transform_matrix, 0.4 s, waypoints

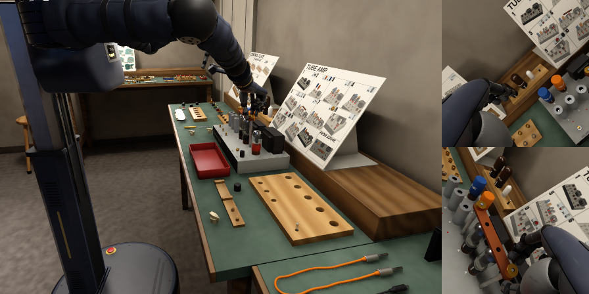R 563 31 181, 7 7 -100, 66 75 10, 30, tips 15 24 124, 24 70 126, 6 70 126, -10 40 66, -21 39 59. L 459 329 314, 0 0 -100, -100 0 0, 96, tips 15 12 123, 21 -106 124, 4 -106 125, -13 -107 122, -28 -104 102. Base. Camera 401 -915 450, 6 92 -38, 100 -6 0
right matrix: -0.751 0.656 0.071 0.563 0.660 0.748 0.070 0.031 -0.007 0.099 -0.995 0.181; gripper: 0.030; thumb: 0.015 0.024 0.124; index: 0.024 0.070 0.126; middle: 0.006 0.070 0.126; ring: -0.010 0.040 0.066; little: -0.021 0.039 0.059
left matrix: 0.000 -1.000 0.000 0.459 -1.000 0.000 0.000 0.329 0.000 0.000 -1.000 0.314; gripper: 0.096; thumb: 0.015 0.012 0.123; index: 0.021 -0.106 0.124; middle: 0.004 -0.106 0.125; ring: -0.013 -0.107 0.122; little: -0.028 -0.104 0.102
base: 0.000 0.000 0.000

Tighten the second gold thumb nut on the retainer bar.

right matrix: -0.924 0.379 0.041 0.566 0.381 0.920 0.095 0.032 -0.001 0.104 -0.995 0.181; gripper: 0.031; thumb: 0.014 0.024 0.124; middle: 0.006 0.069 0.126; little: -0.022 0.040 0.059
left matrix: 0.000 -1.000 0.000 0.459 -1.000 0.000 0.000 0.330 0.000 0.000 -1.000 0.313
